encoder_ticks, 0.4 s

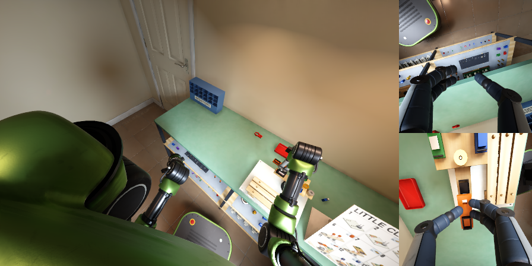R joints -2 13 111 -12 -86 -165, 575 -230 983, 1 1 -100, -96 29 0, 10, tips 0 -13 142, 12 14 145, -12 14 145. L joints -4 -35 140 -40 -71 -115, 332 279 922, 25 6 -97, 55 81 20, 32, tips 0 26 145, 12 -24 146, -12 -24 146. Torso joints 657. Base. Camera 97 32 1655, 54 28 -79, 46 -89 0
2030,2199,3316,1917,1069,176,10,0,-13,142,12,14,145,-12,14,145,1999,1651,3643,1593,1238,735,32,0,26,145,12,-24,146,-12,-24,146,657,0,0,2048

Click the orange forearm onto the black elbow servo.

2031,2199,3317,1917,1069,176,0,0,16,124,12,-11,132,-12,-11,132,1998,1651,3643,1592,1237,736,32,0,26,145,12,-24,146,-12,-23,146,657,-1,-5,2050
